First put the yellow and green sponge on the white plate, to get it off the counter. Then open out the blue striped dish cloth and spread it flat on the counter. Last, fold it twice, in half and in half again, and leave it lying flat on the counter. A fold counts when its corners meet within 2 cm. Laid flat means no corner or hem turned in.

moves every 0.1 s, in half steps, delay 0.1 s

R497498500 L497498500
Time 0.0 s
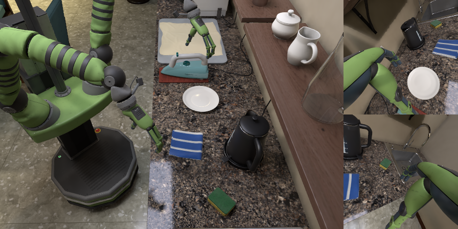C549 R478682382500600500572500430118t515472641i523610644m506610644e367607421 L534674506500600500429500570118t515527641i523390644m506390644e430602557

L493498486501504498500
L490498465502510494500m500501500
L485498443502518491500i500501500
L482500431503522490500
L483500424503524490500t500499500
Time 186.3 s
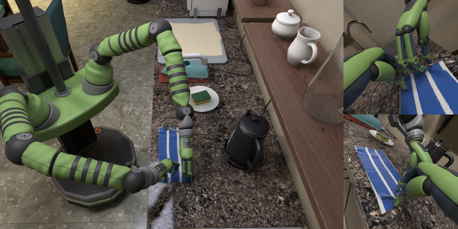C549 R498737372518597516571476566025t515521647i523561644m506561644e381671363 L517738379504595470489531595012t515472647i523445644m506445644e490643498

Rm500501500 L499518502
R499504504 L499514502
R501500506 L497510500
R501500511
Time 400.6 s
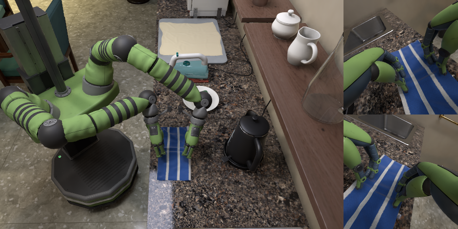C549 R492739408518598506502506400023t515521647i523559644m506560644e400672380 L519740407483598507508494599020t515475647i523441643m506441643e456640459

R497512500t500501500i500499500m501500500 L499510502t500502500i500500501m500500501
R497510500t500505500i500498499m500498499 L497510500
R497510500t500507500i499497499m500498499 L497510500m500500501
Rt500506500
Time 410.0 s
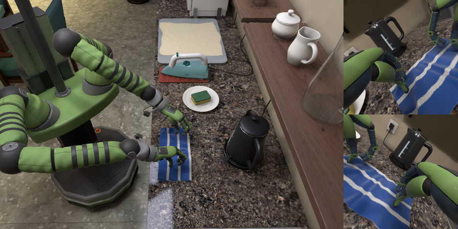C549 R505737387531595505593469517022t515523647i523560644m506559644e373675358 L513737430528595487414531540022t515478647i523441643m506440643e405630453

R500512500 L499512502e501516486
R501512498 L499512502e503514487
R503512500 L500512500e505512488
Le505510491
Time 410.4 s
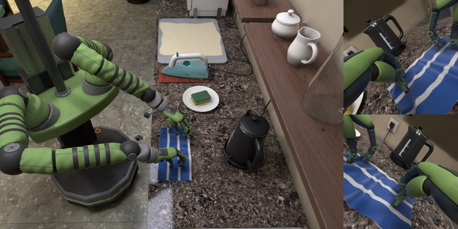C549 R506739387531595505593469517022t515523647i523560644m506559644e374676358 L513739429528595487414531540022t515478647i523441643m506440643e405633450

hold
R500504500 L500504503
R500504497 L501504506
Rt500500499 L501504508
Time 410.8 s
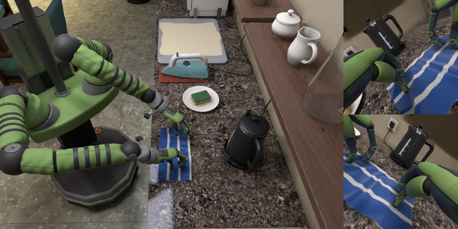C549 R506740387531595505593469517022t515522647i523560644m506559644e374677358 L513740429528595487414531540022t515478647i523441643m506440643e405633450

R498504496 L502502510
R498504496 L502502510
L504502511t499501500
R497502497t499497500 L501502511
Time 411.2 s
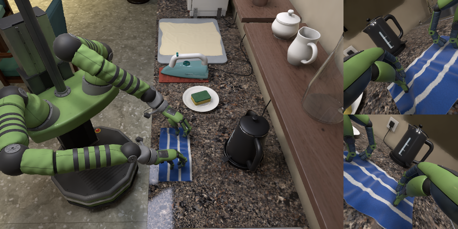C549 R506740386531595505593469517020t516525646i523560644m506559644e374677357 L513740430528595487414531540021t516477647i523441643m506440643e406633450

R498500499t498496500 Lt498501500
R498500499
Rt499496500 Lt498502500
Rt499496500
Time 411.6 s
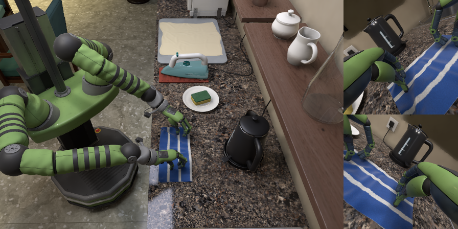C549 R506740385531595505593469517021t515523647i523560644m506559644e374677357 L513740431528595487414531540020t515476647i523441643m506440643e406633450

Lt499503500
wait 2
R496504505500504500500t500497499 L505504507501502498500t499504499
R492504506500508500500 L509506508501506498500
R490504510500512500500 L516506508500512500500
R488504511502514501500 L521504509500514500500
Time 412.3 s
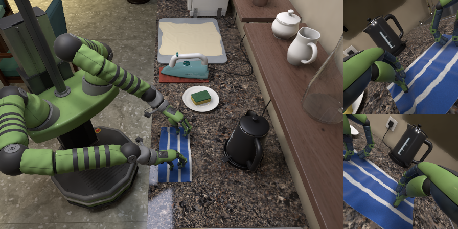C549 R506740385531595505594469515022t514523646i523560644m506559644e374676357 L514740431528595487414531541021t515477647i523441643m506440643e407633450

R490504512500516503500 L524504509500516500500
R489504514499518502500 L525504508500518500500
R489504517499520502500t501495500 L525504508500520500500
R488504518500520500500 L525504508500520500500
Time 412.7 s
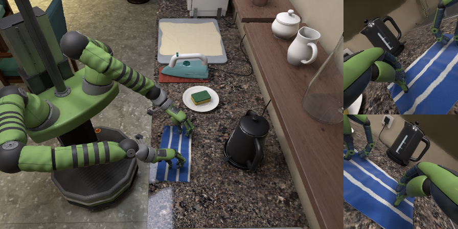C549 R504740386531595502595469508021t514524646i523560644m506559644e373674358 L517740431527595484418531548021t515477647i523441643m506440643e413631452

R486504520500522500500t501494500 L526504506500522500500t499504499
R486504520500522500500 L526504506500522500500
R485506521500522500500 L527504504500522500500
R487506523500522500500 L527504504498522499500t499505499
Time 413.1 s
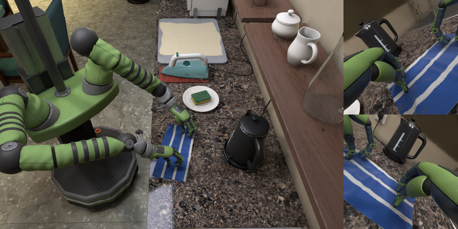C549 R502740389531595499595469497022t514522647i523560644m506559644e373675357 L521740432525595482424531557021t515477647i523441643m506440643e422629454

R487506523500522500500 L526504503498522499500
R487506523500524500500 L524504502498524499500
R487506523500524500500t502496499 L524504502500522500500
R485506524500522500500e513516503 L524504502500522500500
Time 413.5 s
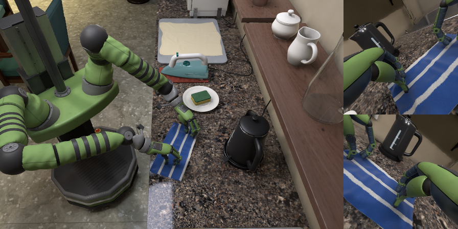C549 R500740391530595495594469486022t514522647i523560644m506559644e374676358 L525740432522595478431531566022t515477647i523441643m506440643e431628457

R487506523500520500500 L523504501501520498500t498505499
R488504524500520500500 L520504501500520500500e540512505
R489504522500518500500 L517504501500520500500e535514505
R489504522500518500500t500494499 L516504500500518500500e533514507
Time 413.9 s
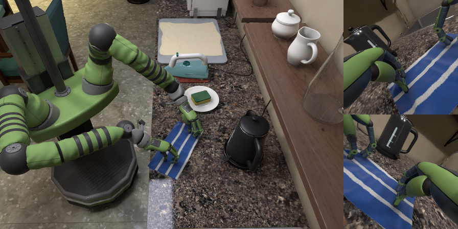C549 R499740394530595492592469475021t516524647i523560644m506559644e375677358 L528740431520595477439531573022t515478647i523441643m506440643e438628459

R491504521500516500500t500493499 L514504501498516499500
R493504518500514500500 L513504500498514499500
R494504513500510500500
hold
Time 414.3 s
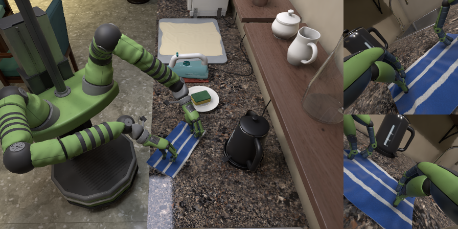C549 R497740397529595489589469467021t515523647i523560644m506559644e378678360 L530740431518595475446531578022t515478647i523441643m506440643e442629461

Rt500493499 L502504501
Lt498504500
hold
hold
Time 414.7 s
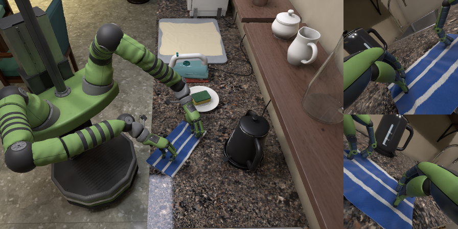C549 R497740397529595488588469465022t515523647i523560644m506559644e379678360 L531740430517595474448531579023t515479647i523441643m506440643e444629461

R496504507500504500500 L503504503500504500500
R495504512500508500500t499493499 L507504501501508498500
R493504518500512500500 L512506502501512498500t499502499
R492504519500514500500t499493499 L513506500501514498500t499501499
R491504521500514500500 L514506499500516500500t499500500
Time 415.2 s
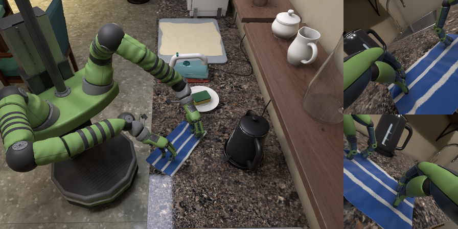C549 R497740398528595488587469462022t515522647i523560644m506559644e380678361 L531740430516595474450531581024t514480647i523441643m506440643e445630462

R491504521500516500500 L514504496500516500500
R491504524500516500500 L514504496500518500500
R490506525500518500500e529508519 L515504494498518499500t499501500
R491506526500520500500e530510520 L514504496498520499500
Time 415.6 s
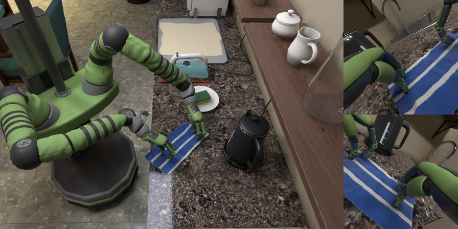C549 R496740401528595486584469455023t514521647i523560644m506559644e383677363 L533740429514595473457530585023t514479647i523441643m506440643e449631463

R490506528499520502500t501495499e533510522 L512504495498520499500
R490506528499522502500 L512504495500522500500
R489504530499522502500 L512504492500522500500t500500499
R490504531500522500500 L512504492500522500500t500499500
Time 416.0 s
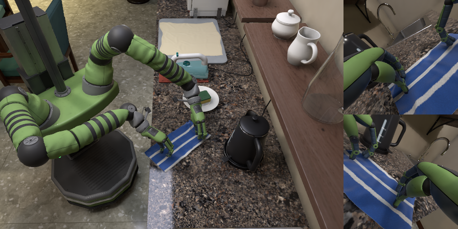C549 R494740405526595482578469446022t515522647i523560644m506559644e387678366 L535740428511595471467531589023t514479647i523441643m506440643e454633464

R489504532500522500500 L510504490500524500500e530526499
R489504532500524500500 L508504491500524500500e528528497
R488504534500524500500 L506504489500524500500
R488504534500524500500 L503504490498524499500t500502500
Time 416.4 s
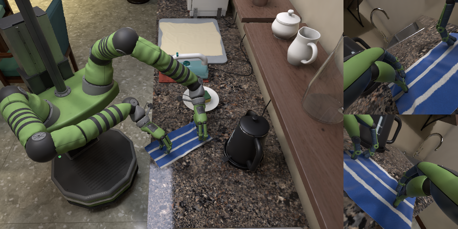C549 R493740409524595480571469437022t515522647i523560644m506559644e392678370 L537740427507595470478530593021t515477647i523441643m506440643e458636464

R486504533499524502500 L502504488498524499500
R486504533499524502500 L499504489498524499500
R486504533499524502500 L499504489500524500500t499501500
R486506533500522500500 L496504489500522500500
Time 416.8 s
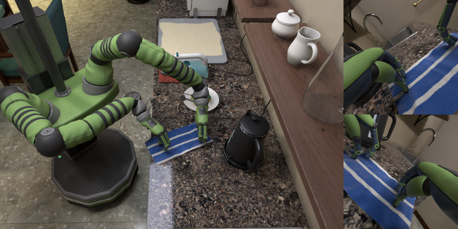C549 R491740414521595477562469428022t515522647i523560644m506559644e398678376 L537740425504595469490531595022t515478647i523441643m506440643e461638464

R486506535500522500500e533498538 L495504491500522500500
R486506533500522500500e532492542 L492504491499522502500
R488504534499522502500e533484545 L492504491499522502500
R487504531499520502500t499493499e528484544 L490504490499522502500
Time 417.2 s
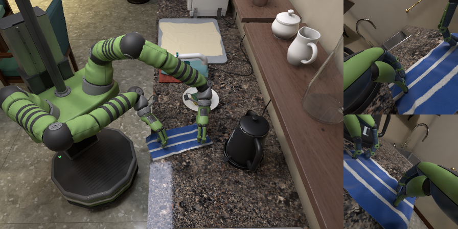C549 R489740418518595475553469421021t515523647i523560644m506559644e403678381 L537740423500595470502530595023t514478647i523441643m506440643e464641465

R487504531499520502500e527484543 L488504490500520500500t501500500
R487504528500518500500e524484540 L488504490500518500500
R486504527500518500500t499492499e522484539 L486504489500518500500
R487504525500516500500e521484538 L488504490498518499500
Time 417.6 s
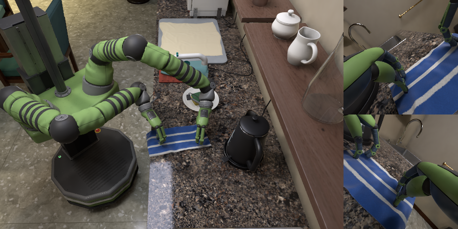C549 R488740423515595473544469416021t515524647i523560644m506559644e407675388 L535740422496595470512530594022t514478646i523441643m506440643e466643465

R488504524499516502500t499492499e519484537 L486504491498516499500
R489504522499516502500e518484535 L486504491500516500500t501500500
R491504521500514500500t499492499e516486531 L486504491500512500500
Re511490522 L489504494499510502500t501501500
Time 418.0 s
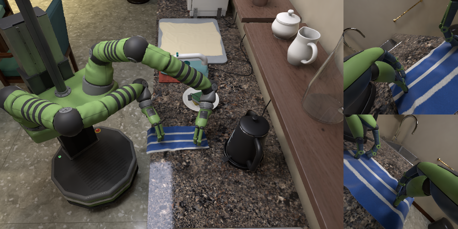C549 R486740426512595471537469412022t515523647i523560644m506559644e410672393 L534740420494595470521531593022t514477647i523441643m506440643e467644464

hold
hold
hold
L496504499500500500500
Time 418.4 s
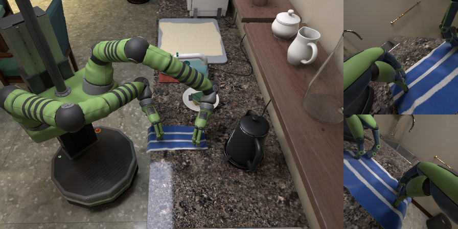C549 R486740428511595471533469411023t515522647i523560644m506559644e411670396 L533740420492595470524531592021t515477647i523441643m506440643e468645464

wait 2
R497506503 L499504502t501502500
R500506503e502492510 L502504501
R503506503e503484515 L504504501
R505504504e503480518 L504504501
R506504502t501493500e503482518 L507504501
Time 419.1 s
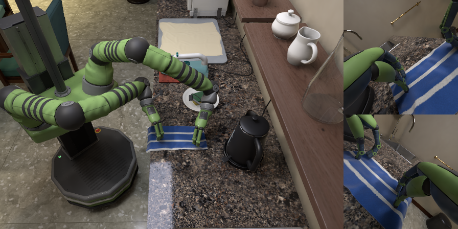C549 R486740428511595471533469411023t513522646i523560644m506559644e411669397 L533740419492595470524531592021t516477647i523441643m506440643e468646464

R507506501e503482518 L507504501
R507506501t502495500e503486515 Lt498503500
hold
Rt503498500 Lt497503499
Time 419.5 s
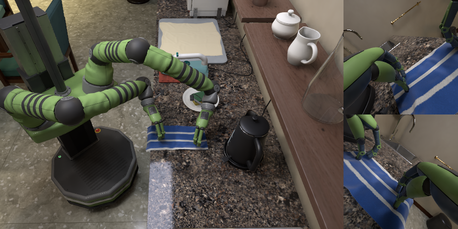C549 R488740428511595471533469411025t513519647i523560644m506559644e411665399 L534740419492595470524531592021t517476647i523441643m506440643e469646464

hold
Rt504499500 Lt497504499
Rt503499500
Rt503500500 L500502500
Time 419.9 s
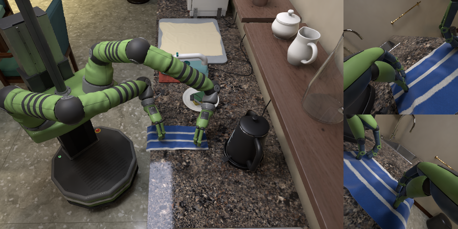C549 R488740428511595471533469411025t515520647i523560644m506559644e411664400 L534740420492595470524531592020t515476647i523441643m506440643e469647464

hold
R497504500t502500500m500501500 Lt497506499i500499500
R497488500e498482509 L499486502
R497470500i500501500e491460514 L499470502t498507499m500499500
R496464499500496497500m500501500e487452510 L497462503503502497500
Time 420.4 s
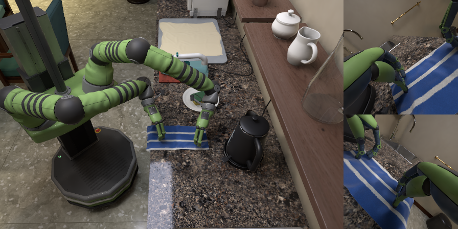C549 R488740428511595471533469411024t516521647i523560644m506560644e411664400 L535740419492595470524531592023t513478646i523440643m506440643e469646464

R493466502499492494500t499500500e481460498 L494462501502506494500t501503500i500499500
R491478498500486490500t498500500 L492472501506510489500t502500500
R490486497500482487500i500501500m500501500 L492480501507514488500m500499500
R489490494501480486500 L489484501509516486500
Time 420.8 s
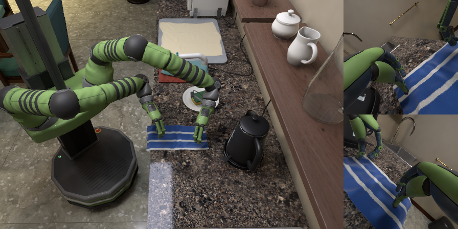C549 R488735428515595472536468412025t516521647i523561644m506561644e409657401 L535735420494596472528528592026t514480647i523439643m506440643e467643465

R487490494501480486500t500499500 L485486503510518485500i500499500
R484492492503478484500 L481486505510518485500
R482492490501478483500t500499500i500501500m500501500 L478488508511518483500t500501500m500499500
R482494488501476483500 L475488508510518482500
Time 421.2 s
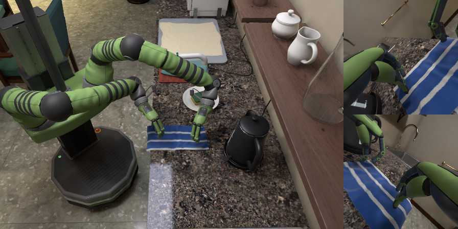C549 R487734427526593475543466417027t515520647i523561644m506561644e404654395 L533733421500597477539521590026t515479647i523438643m506439643e464642464

R480494486501476483500t500499500i500501500 L471490510510520482500t500502500i500499500m500499500e464486481
R479494485501474483500 L467490512511520480500t500501500
R477494484502474481500t500499500i500501500m500501500e454492446 L464492515512520482500t500501500m500499500
R476496482502472481500e449496445 L460492514512520482500
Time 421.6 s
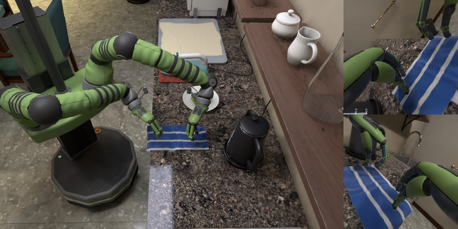C549 R485733425538590480551461423028t515519647i523563644m506562644e398651389 L529732422507598482550512586028t515481647i523437644m506438643e458639462

R475498480502472481500t500499500i500501500m500502500e446500443 L458492517512522482500t500501500i500499500m500499500
R475498480501472480500t500499500 L455492517512522482500
R474498478501472480500t500498500i500501500 L452492520514522480500t500502500i500499500m500499500
R474498478502472478500t500499500 L451494522514522480500t500501500i500499500
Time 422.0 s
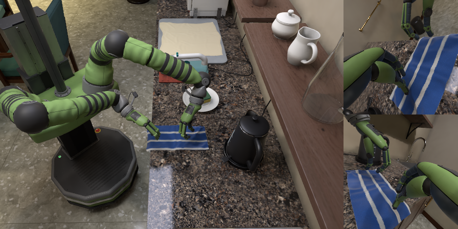C549 R482732422550586487557456431031t515518647i523564644m507564644e390650380 L523731425516598487560501580030t515482647i523437644m506437643e450635459

R474500478504472480500t500499500i500501500m500501500 L449494520514522480500t500501500i500499500m500498500
R477500478504472480500t500499500i500501500 L448496522514524480500t500501500m500499500
R477500481502470478500i500501500 L448498522514524480500i500499500m500499500
R478502482499472479500t500499500i500501500 L449498520514524480500t500501500
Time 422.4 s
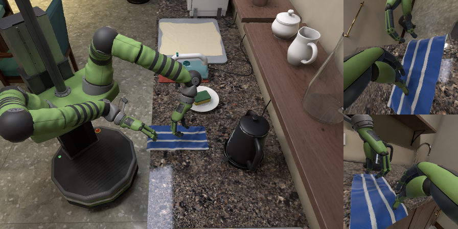C549 R479732419560580496562451439033t515517647i523565644m507565644e381651372 L516730429525596492569488571033t515483647i523436644m506435643e440631458

R477502484496474476500t500499500i500501500m500501500 L449498520515522479500t500501500i500499500m500499500
R479502485492478475500t500499500i500501500e462538458 L451498519515522479500i500499500
R479502491488482474500t500498500i500501500m500502500e474542463 L451498519515522479500t500502500i500498500m500498500
R478504492483486473500t500499500i500501500 L451498519515522479500e424494489
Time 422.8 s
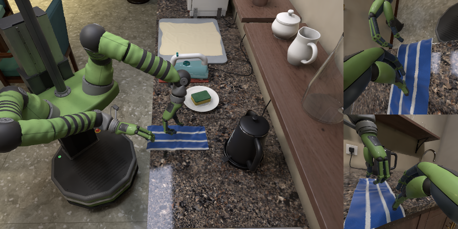C549 R476732417570572504563441450035t515516647i523566644m507566644e373654365 L509730432536593495575474561035t514484646i523434644m506434643e429628457

R477506494482488472500t500499500i500501500 L448500519515522479500e420496491
R475508492480488471500i500501500 L445500519513522477500e415496493
R475508492480488471500t500499500i500501500m500501500 L444500521513522477500t500501500i500499500m500499500e414496497
R474510494482488472500 L441498521514522480500e413496501
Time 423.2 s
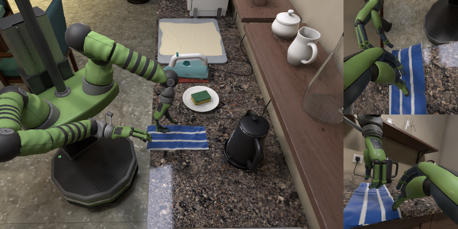C549 R473732415579561502557428461038t515515647i523567644m507567644e370661361 L502730435546589497578461549038t514485646i523433644m506433644e417626456

R475510495482488472500t500499500i500501500 L439500520514522480500t500501500i500499500
R477510497480488473500t500499500 L441500518514520480500
R478510495480488473500t500499500i500501500m500501500 L442500517514520480500t501501500i500499500m500499500
R480512496482488475500 L445500517514520480500
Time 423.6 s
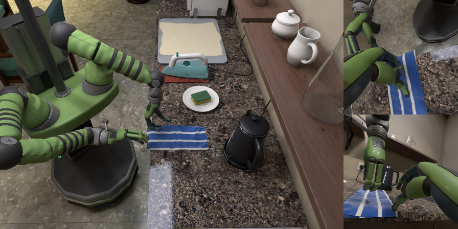C549 R470733414587548502547416472040t515513646i523568644m507568644e369668358 L493730438555583497578449536040t514486646i523432644m507432644e403625457

R478514498483490473500t500499500i500501500 L445500517514520480500t500502500i500499500m500498500
R482514500483490473500 L448500516514520480500
R484514500483490476500t500499500i500501500m500501500 L448500516512518482500i500499500
R489514501483490476500 L450502513512518482500
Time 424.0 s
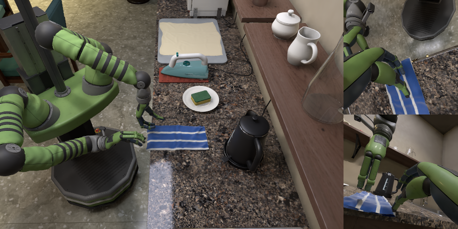C549 R467735413593536503536408483042t514512646i523569644m507569644e369674356 L485729440564577496575439524043t515488646i523431644m507430644e389626459

R492514504485490477500 L451504512512516482500
R495516503486492476500 L450512508511514480500e417532507
R496518505489494475500 L449524505511512480500e417540504
R497524503489498475500 L451536503511510480500e422546500
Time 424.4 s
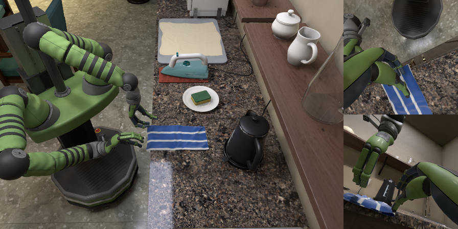C549 R466736414597524505524403492043t514512646i523570644m507570644e370680355 L477730441571570495570430513044t515489646i524430644m507430644e376629461

R497528503492500475500 L455546504511510480500e432548498
R499532504493500476500 L466552503510508485500e450544492
R498536506493498476500 L479552503507506488500e470538486
R498538506494498479500e512572505 L495552503e495530478
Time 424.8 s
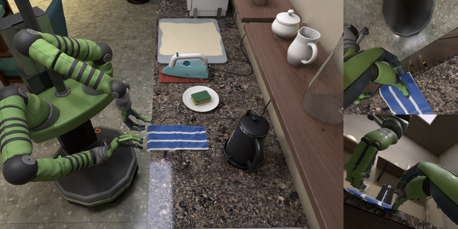C549 R466740414599511505511401497043t514512646i523570644m507570644e373690355 L471737441578563495563423505044t515489646i524430644m507430644e364636461

R499536507494498479500e505572504 L503550503
R499526507e499558502 L506538502
R501514506498500490500 L503522503
hold
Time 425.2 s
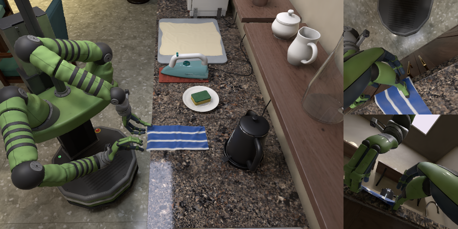C549 R466745414600501506501400500043t514512646i523570644m507570644e375701356 L471744441579561496561421504044t515489646i524430644m507430644e364640458

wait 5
R500498503
hold
hold
R505502504 L504500501
R510506503 L509502502
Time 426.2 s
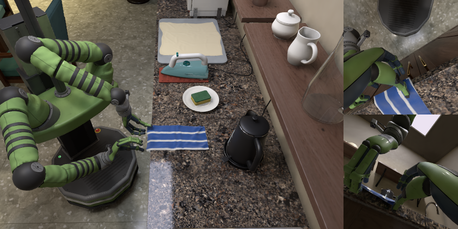C549 R466745415600500506500400500043t514512646i523570644m507570644e375703356 L471745441579561495562421504044t515489646i524430644m507430644e365641458

R515508504 L516502503
R517508504 L519504502
R519506505 L520502504
R520504504 L520502504
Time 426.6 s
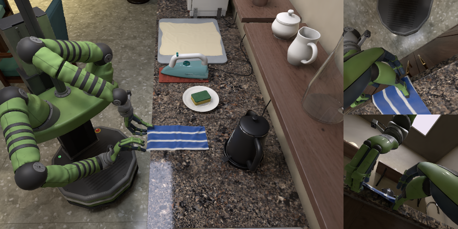C549 R468747415600500506500400500043t514512646i523570644m507570644e376704357 L474746441579561496562421504044t515489646i524430644m507430644e367641456

R522502502 L520500504
R522500502 L520498504
R519498502 L519498502
R519498502 L516498503
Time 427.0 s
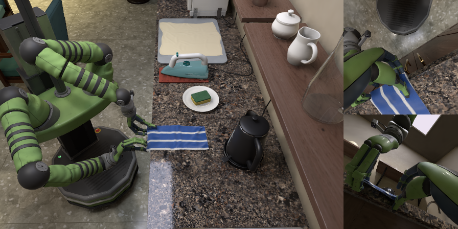C549 R471747415600499506499400500043t514512646i523570644m507570644e377705358 L477746442579561496562421504044t515489646i524430644m507430644e370640455

R512494502 L510496503
R506492502 L504494501
R500486503 L502492501t500499500m500501500
R497484503 L499490502t501500500m499500500
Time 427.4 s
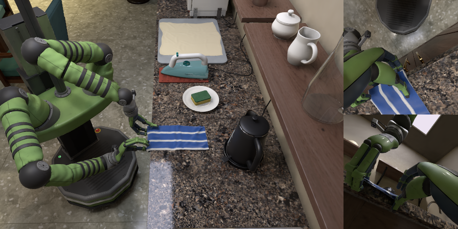C549 R473747415600500506500400500043t514512646i523570644m507570644e378705359 L479745442579561496562421504044t515489646i524430644m507430644e372640454

R497482503 L499490502t500496501i499503500m500501500
R499482502m499499500 L497490503t500494500i499504499m500502499
R499480502 L497490503t500492501i499505499m500503499
R500478500t501501500i500498500m500498500 L499490502t500496500i500503499
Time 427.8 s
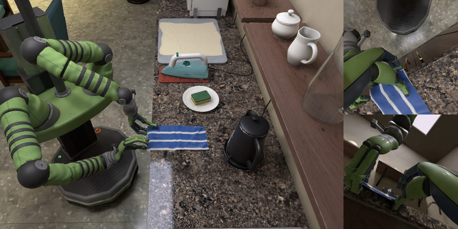C549 R473744415600500506500400500043t514512646i523570644m506570644e378703358 L478744441579561495562421504037t515484647i523433643m506431643e372640455

R499476502t501503500i500497499m500499499 L499488502t500503500i501499501m500500501
R500476503t500502500i500498500m500498500 L499488502t500504499i501497501m500501501
R500476503t500502500i500498499 L499488502i500499501
R502478504t500506501i499496500m500497500 L499488502t500499500i500502500m500502500
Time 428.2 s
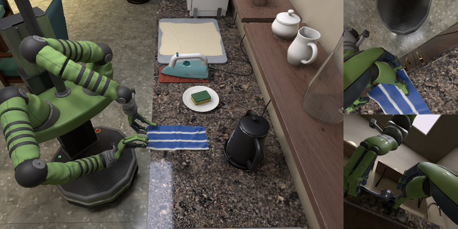C549 R473741415600500506500400500039t515514646i523567644m506568644e377700358 L478742441579561495562421504037t515485647i523432644m506433644e371639455

R503480503t500502500i500499500m500499500 L497490500t500497501m500501500
R506484502t500505500i500497499m500499499 L497490503t500493501i499504499m500502499
R509486502t500499499i500501500m500499500 L497492503i499504499m500502499
R510490503t500499500 L497492503t500495500m500502499
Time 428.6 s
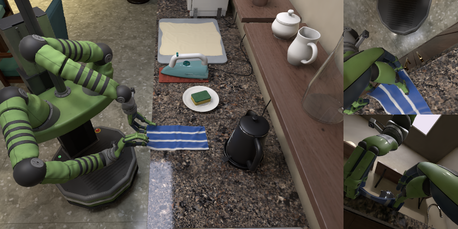C549 R474738415600500506500400500032t515518647i523564643m506566643e377698357 L478741441579561495562421504030t515480647i523436643m506435643e370639456

R509492502 Li500502500m500502500
Lt500498500i500502500m500502500
Lt500497500i500503500m500502500
Lt500504499i501500501m500501501
